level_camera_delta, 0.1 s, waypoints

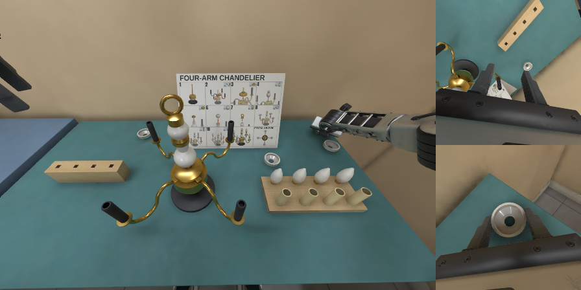R 500 453 537, 44 70 56, 78 0 -62, 59. L -353 121 245, -8 98 20, -49 -21 84, 50. Base. Head 0 46. Camera 476, 0 72 70, 100 0 0

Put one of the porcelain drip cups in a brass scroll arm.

R470420490501499500490 L500500499500501500500 B500500500 E501499
